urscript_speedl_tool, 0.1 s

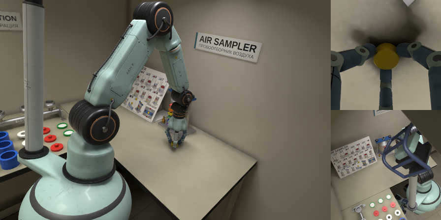R 106 568 815, 0 100 0, 82 0 -57, 32, tips 0 -24 147, 21 12 147, -21 12 147. Base. Camera 586, 4 43 90, 99 -10 0

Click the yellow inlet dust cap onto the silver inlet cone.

speedl(in_tool([0.000, 0.000, 0.000, 0.00, 0.00, 0.00]), a=5)
rq_move(230)
set_thumb([0.000, 0.056, -0.025])
set_index([-0.067, -0.037, -0.039])
set_middle([0.068, -0.036, -0.039])
set_base([0.000, 0.000, 0.00])
